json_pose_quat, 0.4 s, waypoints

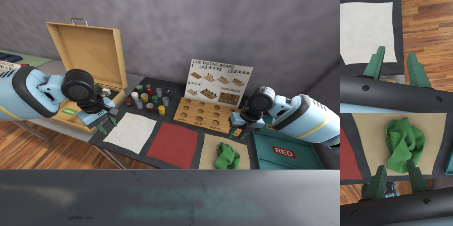R 361 -303 969, -13 5 -99, -18 -98 -3, 36. L 360 254 1041, -1 0 -100, -81 59 1, 39. Base. Head 0 49. Camera 94 0 1437, 66 0 -75, 0 -100 0
{"right": {"position": [0.361, -0.303, 0.969], "rotation": [0.020, -0.993, 0.091, 0.068], "gripper": 0.036}, "left": {"position": [0.360, 0.254, 1.041], "rotation": [0.003, 0.453, -0.891, -0.003], "gripper": 0.039}, "base": [0.000, 0.000, 0.000], "head": [0.002, 0.851]}

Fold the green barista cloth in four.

{"right": {"position": [0.411, -0.314, 0.887], "rotation": [0.059, -0.941, 0.269, 0.196], "gripper": 0.030}, "left": {"position": [0.359, 0.254, 1.041]}}
